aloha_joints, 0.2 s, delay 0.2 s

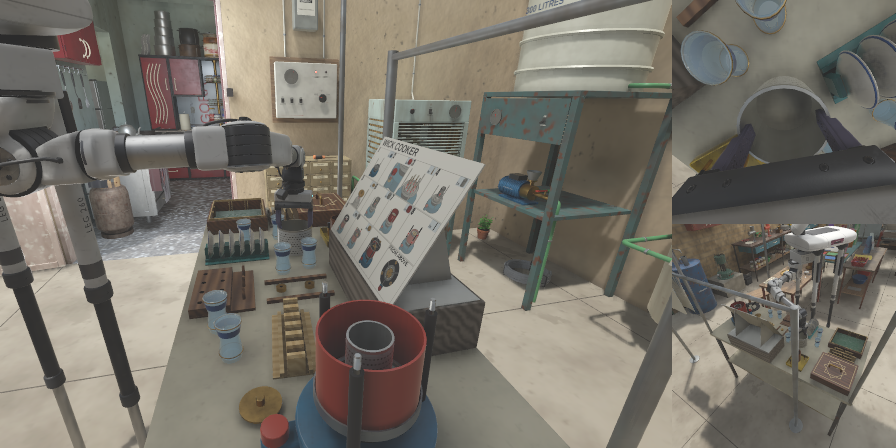R joints -23 94 -103 82 -84 77 2, 509 523 83, 0 0 -100, -98 -20 0, 85. Torso joints 688. Base. Camera 885 -407 471, -24 91 -35, 97 26 2
[-0.401, 1.633, -1.803, 1.426, -1.473, 1.352, 0.032, 0.78, 0.688, 0.000, 0.000, 0.000]

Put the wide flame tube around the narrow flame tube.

[-0.396, 1.659, -1.781, 1.433, -1.451, 1.377, 0.032, 0.81, 0.688, 0.000, 0.000, 0.000]
